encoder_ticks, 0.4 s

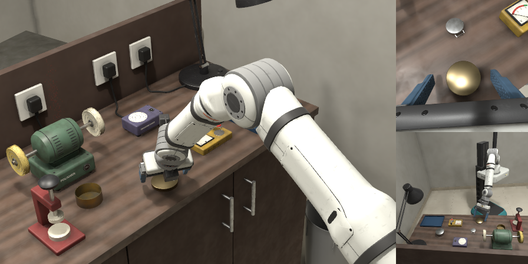R joints 56 60 78 -55 13 -111, 452 -656 838, 16 -56 -81, -96 -27 0, 98. Torso joints 530. Camera 359 539 1763, 0 -83 -56, -100 2 -3
2686,2726,2941,1427,2196,785,98,530

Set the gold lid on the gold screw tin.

2690,2759,2913,1405,2190,804,98,530
